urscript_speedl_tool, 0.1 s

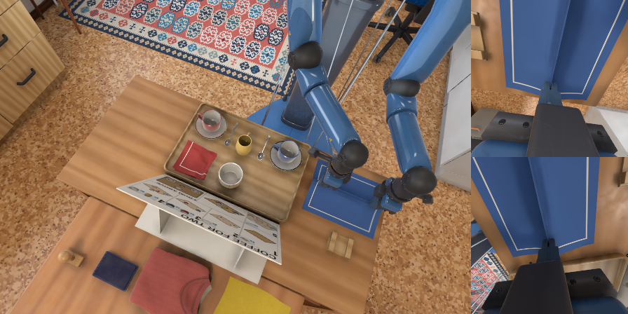R 361 889 322, -1 100 -1, -40 -1 -91, 2. L 525 888 250, -1 100 -1, 40 1 92, 2. Base. Camera 926, 6 91 42, 100 -7 0

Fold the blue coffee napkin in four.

speedl(in_tool([0.001, 0.003, -0.087, -0.07, 0.01, 0.00]), a=5) # right
rq_move(255) # right
speedl(in_tool([-0.002, -0.001, -0.087, 0.03, 0.04, 0.00]), a=5) # left
rq_move(255) # left
set_base([0.000, 0.000, 0.00])
